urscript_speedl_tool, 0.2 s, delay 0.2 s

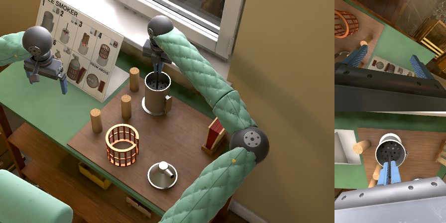R 33 1311 1146, 0 100 0, 94 0 -33, 6. L -338 1230 988, 0 100 0, -94 0 33, 110. Camera 2320, 4 81 59, 100 -5 0

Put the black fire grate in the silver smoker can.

speedl(in_tool([0.008, 0.005, 0.114, 0.00, 0.00, 0.00]), a=5) # right
rq_move(255) # right
speedl(in_tool([0.000, 0.000, 0.000, 0.00, 0.00, 0.00]), a=5) # left
rq_move(0) # left
